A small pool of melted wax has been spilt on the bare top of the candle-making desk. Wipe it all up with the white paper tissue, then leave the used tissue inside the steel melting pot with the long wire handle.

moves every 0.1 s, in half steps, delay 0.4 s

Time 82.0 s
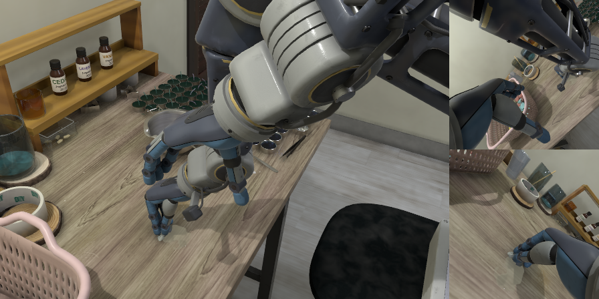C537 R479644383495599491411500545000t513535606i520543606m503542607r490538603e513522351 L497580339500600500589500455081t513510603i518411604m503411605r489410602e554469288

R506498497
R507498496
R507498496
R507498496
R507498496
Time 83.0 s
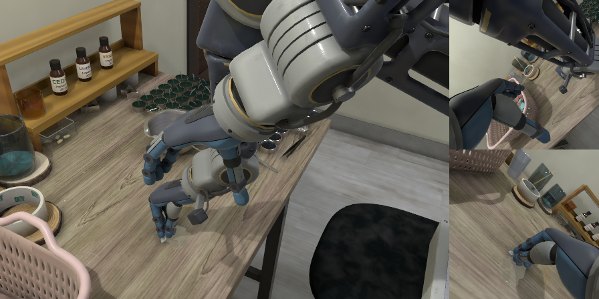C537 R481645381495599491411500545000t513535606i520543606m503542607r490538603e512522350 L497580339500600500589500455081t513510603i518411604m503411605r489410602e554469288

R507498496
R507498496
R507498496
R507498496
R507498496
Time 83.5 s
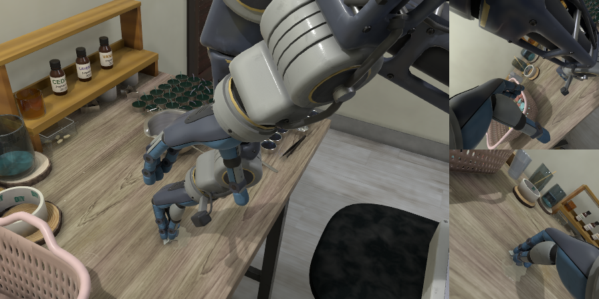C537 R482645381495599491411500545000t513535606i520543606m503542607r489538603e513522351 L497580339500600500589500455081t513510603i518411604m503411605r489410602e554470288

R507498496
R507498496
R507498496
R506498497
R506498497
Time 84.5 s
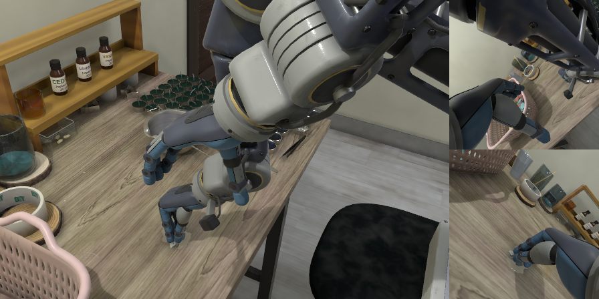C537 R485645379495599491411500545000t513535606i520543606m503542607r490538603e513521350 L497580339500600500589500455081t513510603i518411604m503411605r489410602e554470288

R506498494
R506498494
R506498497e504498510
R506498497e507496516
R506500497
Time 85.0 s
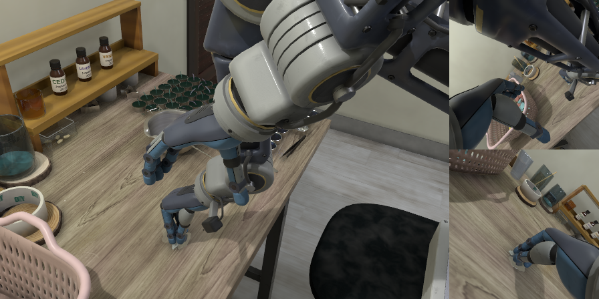C537 R486645378495599491411500545000t513535606i520543606m503542607r490538603e513521349 L497580339500600500589500455081t513510603i518411604m503411605r489410602e554470288

R504500496
R506498494
R506498494
R504498496
R503496497
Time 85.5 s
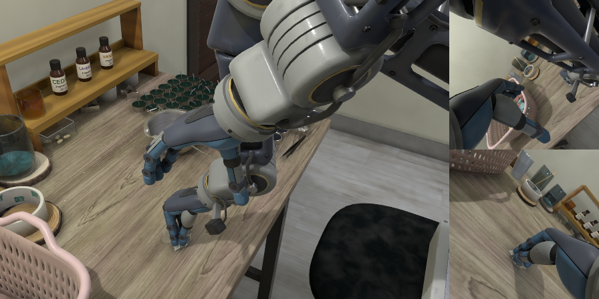C537 R487645377495599491411500545000t513535606i520543606m503542607r490538603e513521351 L497580339500600500589500455081t513510603i518411604m503411605r489410602e554470288

R500490500
R494484500
R487474499e504482487
R484468499e507474484
R483466500
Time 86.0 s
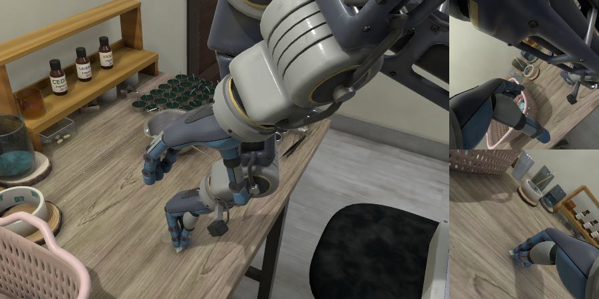C537 R488644376495599491411500545000t513535606i520543606m503542607r490538603e513520350 L497580339500600500589500455081t513510603i518411604m503411605r489410602e554470288

R483466500
R486470497
R492480497e504486487
R496488499e500498492
Re499500496
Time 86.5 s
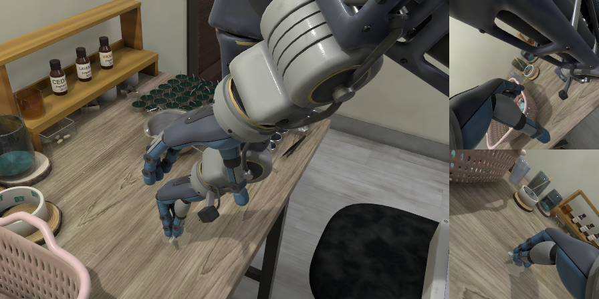C537 R484637376495599491411500545000t513535606i520543606m503542607r490538603e515515347 L497580339500600500589500455081t513510603i518411604m503411605r489410602e554469288

hold
hold
hold
hold
hold
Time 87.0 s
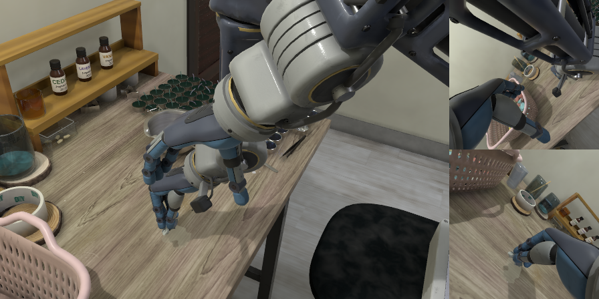C537 R482633376495599491411500545000t513535606i520543606m503542607r490538603e516511345 L497580339500600500589500455081t513510603i518411604m503411605r489410602e554469288

hold
hold
hold
hold
hold
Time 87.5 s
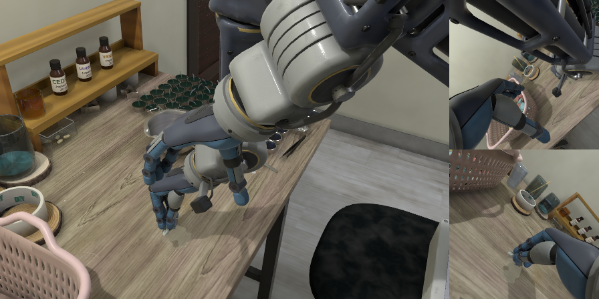C537 R482634376495599491411500545000t513535606i520543606m503542607r490538603e516511345 L497580339500600500589500455081t513510603i518411604m503411605r489410602e554469288

hold
hold
hold
hold
hold
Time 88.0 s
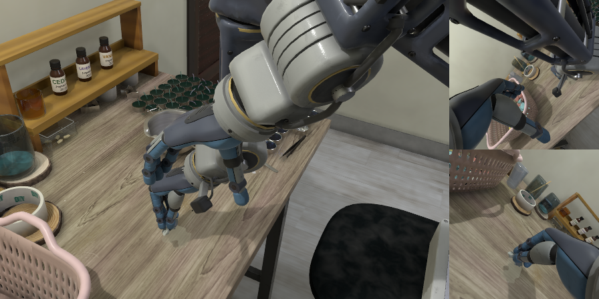C537 R482634376495599491411500545000t513535606i520543606m503542607r490538603e516511345 L497580339500600500589500455081t513510603i518411604m503411605r489410602e554469288

hold
hold
hold
hold
hold
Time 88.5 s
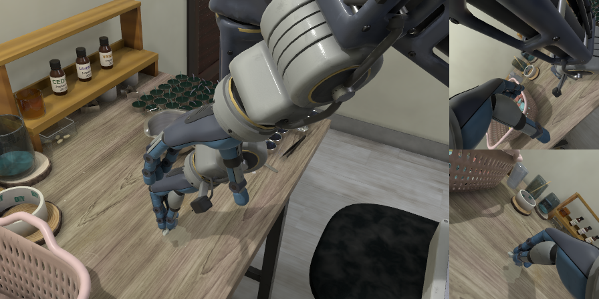C537 R482634376495599491411500545000t513535606i520543606m503542607r490538603e516511345 L497580339500600500589500455081t513510603i518411604m503411605r489410602e554469288

hold
R503496508
R504494518e501502504
R506490534e503502511
R506486545e508498523
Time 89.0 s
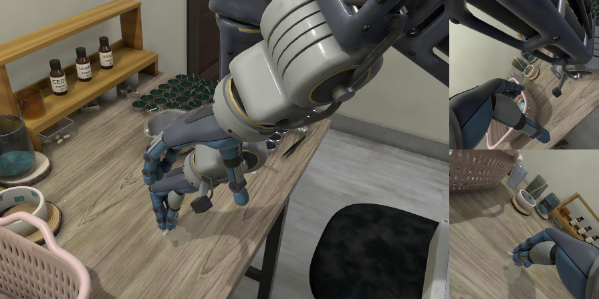C537 R482634376495599491411500545000t513535606i520543606m503542607r490538603e516511345 L497580339500600500589500455081t513510603i518411604m503411605r489410602e554469288

R506484551
R506484548
R504486538
R504492524
R501494510
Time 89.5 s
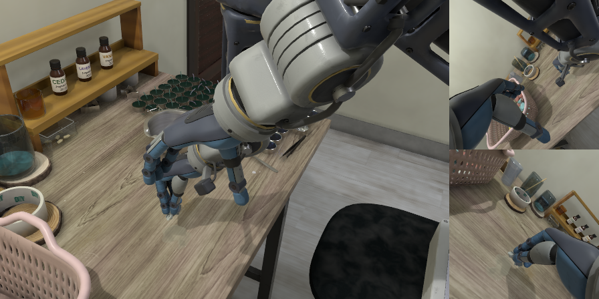C537 R483631386495599491411500545000t513535606i520543606m503542607r490538603e518511350 L497580339500600500589500455081t513510603i518411604m503411605r489410602e554470288

hold
R501498499
hold
hold
hold
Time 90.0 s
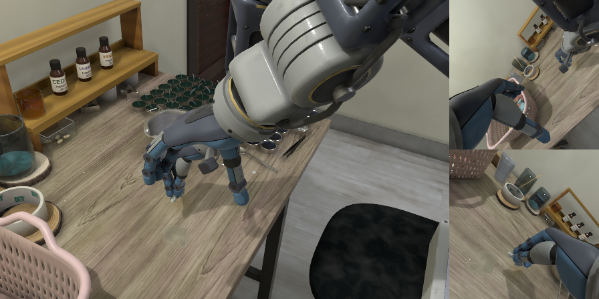C537 R484629392495599491411500545000t513535606i520543606m503542607r489538603e520510354 L497580339500600500589500455081t513510603i518411604m503411605r489410602e554470288

R501508490t501516495i497490496m500494497
R500520480t501514496i497491497m500495498
R497534466t501513496
R494542460t501512497i498492497m501496498
R494540469t501511497e476534484
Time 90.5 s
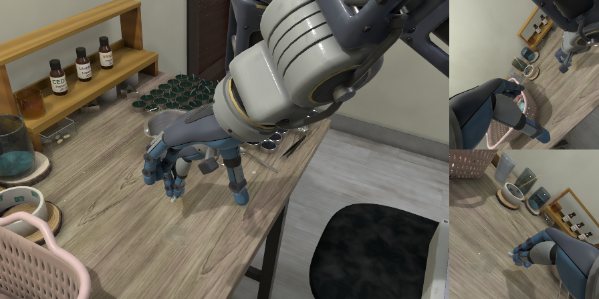C537 R484630391495599491411500545000t513535606i520544606m503542607r490538603e520511353 L497580339500600500589500455081t513510603i518411604m503411605r489410602e554470288

R497532480e484528496
R499528490t501511497e490524507
R500528494i498494498e493524510
R501518499t501510497e494518506
hold
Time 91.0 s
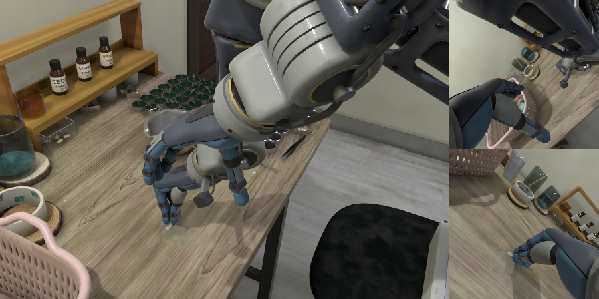C537 R483640384495599491411500545000t512534606i519543606m503541606r490538603e514518349 L497580339500600500589500455081t513510603i518411604m503411605r489410602e554469288

R501498499
hold
hold
hold
R503498497
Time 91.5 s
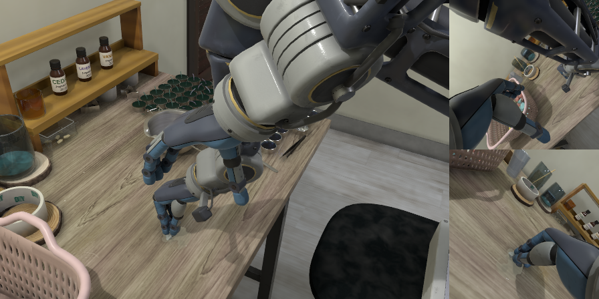C537 R482645383495599491411500545000t512534606i518543606m503541606r490538603e512523350 L497580339500600500589500455081t513510603i518411604m503411605r489410602e554469288

hold
R504498499
hold
hold
R503498497
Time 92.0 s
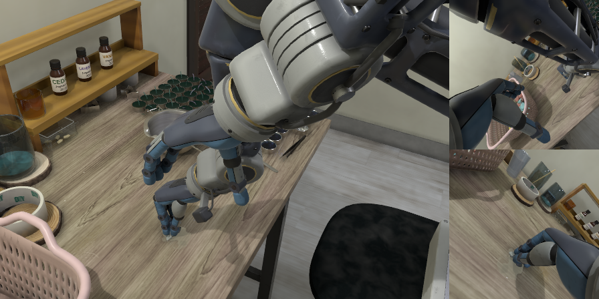C537 R482645383495599491411500545000t512534606i518543606m503541606r490538603e512523350 L497580339500600500589500455081t513510603i518411604m503411605r489410602e554469288

hold
hold
hold
R503498497
hold
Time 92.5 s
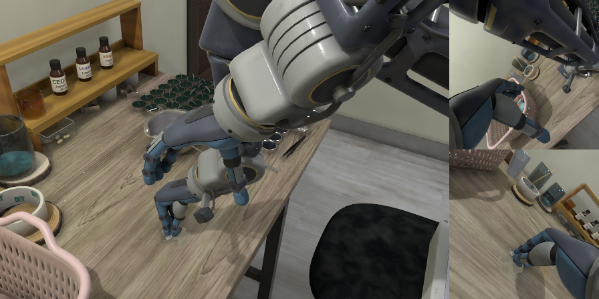C537 R483645383495599491411500545000t512534606i518543606m503541606r490538603e512523350 L497580339500600500589500455081t513510603i518411604m503411605r489410602e554469288

R503498497
R503498497
R503498497e506496511
R503498497
R504498499
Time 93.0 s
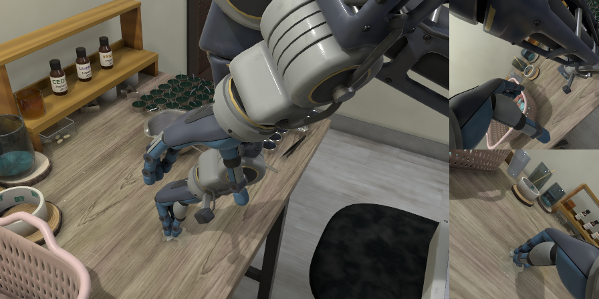C537 R483645382495599491411500545000t512534606i518543606m503541606r490538603e512523350 L497580339500600500589500455081t513510603i518411604m503411605r489410602e554469288

R503498497
R503498497
R503498497
hold
R503498497
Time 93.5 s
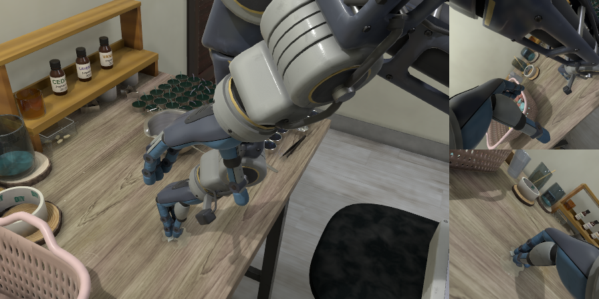C537 R484645382495599491411500545000t512534606i518543606m503541606r490538603e513522351 L497580339500600500589500455081t513510603i518411604m503411605r489410602e554469288

hold
R504498499
R504498499
R503498497
R503498497
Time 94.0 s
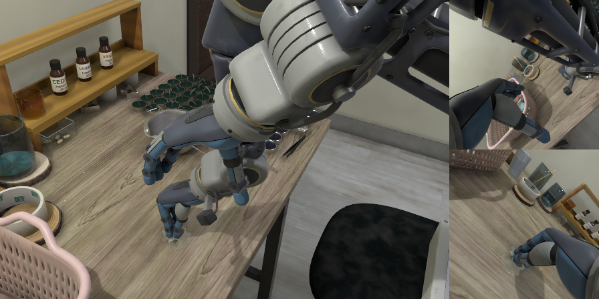C537 R484645381495599491411500545000t512534606i518543606m503541606r490538603e513522351 L497580339500600500589500455081t513510603i518411604m503411605r489410602e554469288

R503498497
R504498499
R504498496
hold
R503498497
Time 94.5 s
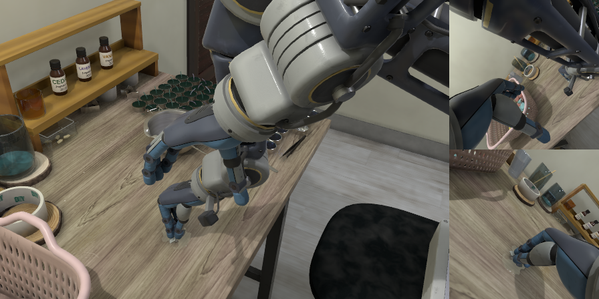C537 R485645381495599491411500545000t512534606i518543606m503541606r490538603e513522350 L497580339500600500589500455081t513510603i518411604m503411605r489410602e554469288

R506498497
hold
R503498497
hold
hold
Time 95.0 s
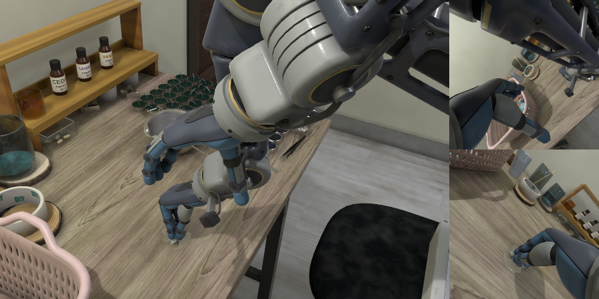C537 R485645380495599491411500545000t512534606i518543606m503541606r490538603e513522350 L497580339500600500589500455081t513510603i518411604m503411605r489410602e554469288

hold
R501484501
R501468504e508476492
R500458511e510470487
R497454520e517466497
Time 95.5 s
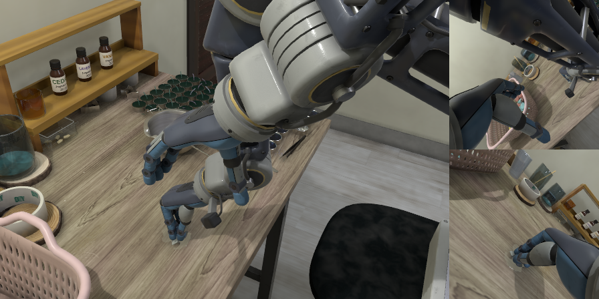C537 R486645380495599491411500545000t512534606i518543606m503541606r490538603e512522350 L497580339500600500589500455081t513510603i518411604m503411605r489410602e554469288

R494454537
R494460548
R494468542
R496476530
R500486514
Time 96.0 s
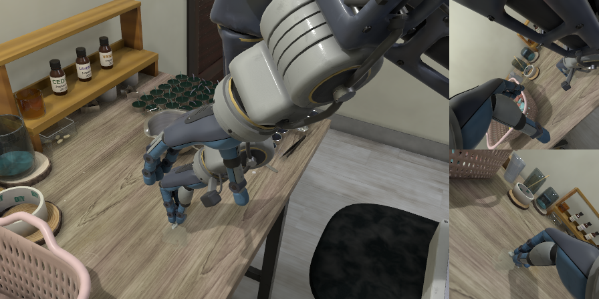C537 R485636384495599491411500545000t512534606i518543606m503541606r490538603e515515348 L497580339500600500589500455081t513510603i518411604m503411605r489410602e554470288

hold
R501498499
hold
hold
hold
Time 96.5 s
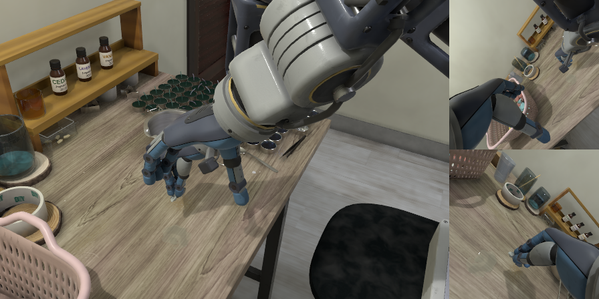C537 R484629392495599491411500545000t512534606i518543606m503541606r490538603e520510354 L497580339500600500589500455081t513510603i518411604m503411605r489410602e554470288

hold
hold
hold
R500490508
R500478523
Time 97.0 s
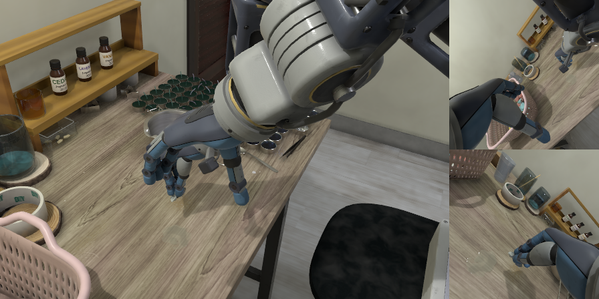C537 R484629392495599491411500545000t512534606i518543606m503541606r490538603e521510354 L497580339500600500589500455081t513510603i518411604m503411605r489410602e554470288

R499462544
R497454562500502500500
R496458575501506501500
R490468583504512501500e525498542
R482480592507520501500
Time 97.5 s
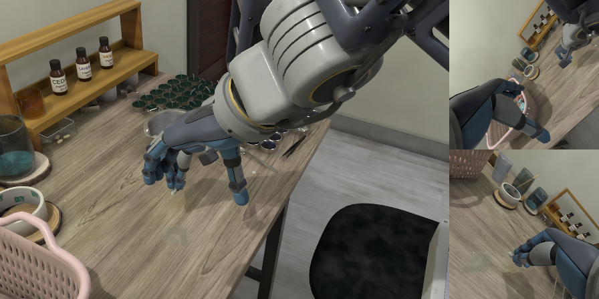C537 R484627396495599491411500545000t512534606i518543606m503541606r490538603e522509355 L497580339500600500589500455081t513510603i518411604m503411605r489410602e554470288

R476488598511528503500
R473494600513532504500t501510498
R472494602513532504500
R474498599513530504500
R476504592513528504500
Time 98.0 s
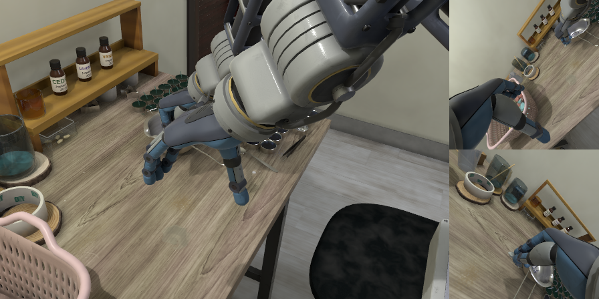C537 R480618419494600496417497555000t512534606i518543606m503541606r490538603e529507366 L497580339500600500589500455081t513510603i518411604m503411605r489410602e554469288

R482514569510522501500
R489524545507514501500
R494538523504508501500
R497548508e483548503
R499544501e487542504
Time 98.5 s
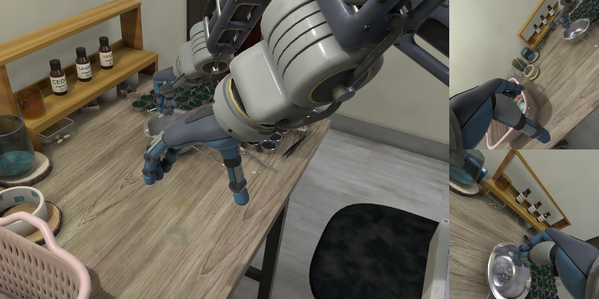C537 R473620447491599509436487576000t512534606i518543606m503541606r490538603e525521373 L497580339500600500589500455081t513510603i518411604m503411605r489410602e554469288

R501532501e489532500
R499516499e493518499
R501504499e497508500
Re500502500
hold
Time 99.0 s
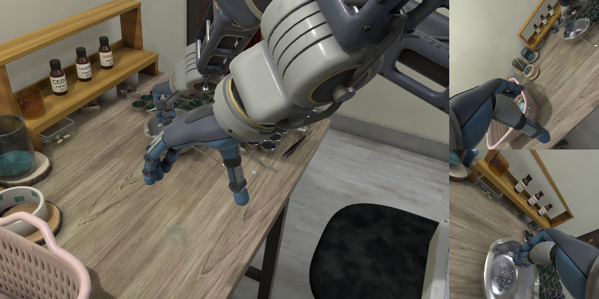C537 R472631451491599511439486578000t512534606i518543606m503541606r490538603e521533374 L497580339500600500589500455081t513510603i518411604m503411605r489410602e554469288

hold
Rt501512497i499492497
Rt502522493i498487495m501493497
Rt504532486i497481491m501490495
Rt506538480i497477488m502488493
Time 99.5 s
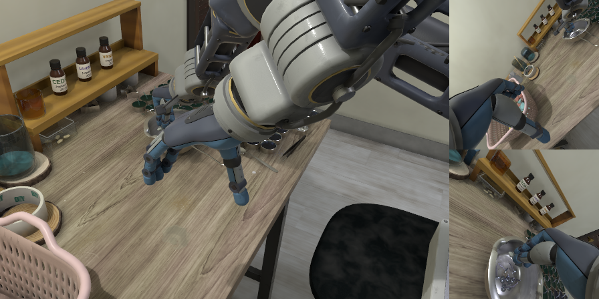C537 R472631451491599511439486578000t512534606i518543606m503541606r490538603e520533373 L497580339500600500589500455081t513510603i518411604m503411605r489410602e554469288

hold
hold
hold
hold
hold
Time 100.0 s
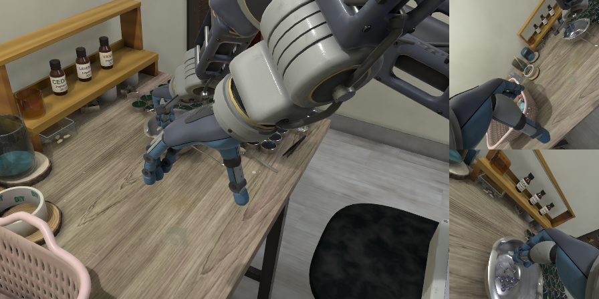C537 R472631451491599511439486578000t513535606i519543606m504541607r490538603e520533373 L497580339500600500589500455081t513510603i518411604m503411605r489410602e554469288

hold
hold
hold
hold
hold
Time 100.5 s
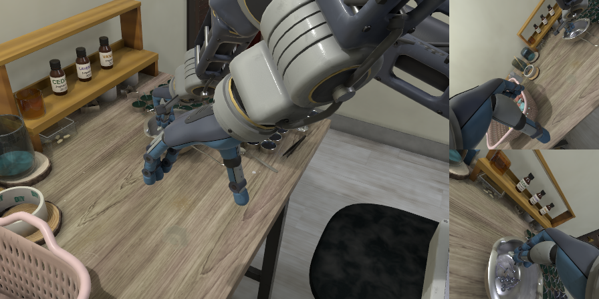C537 R472631451491599511439486578000t512536606i518544606m502540606r490538603e520533374 L497580339500600500589500455081t513510603i518411604m503411605r489410602e554469288

hold
hold
hold
hold
hold
